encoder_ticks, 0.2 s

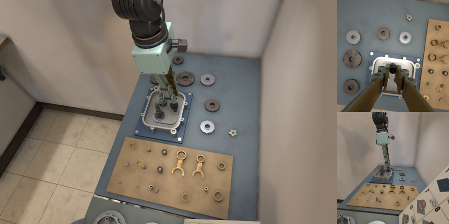R joints 27 37 115 -17 26 78, 641 -363 130, 0 -14 -99, -100 0 0, 17. Torso joints 155. Camera 213 -510 733, 50 20 -84, 23 -97 -10
2358,2466,3356,1855,2340,2936,17,155

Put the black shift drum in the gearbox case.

2359,2473,3356,1854,2333,2937,8,155
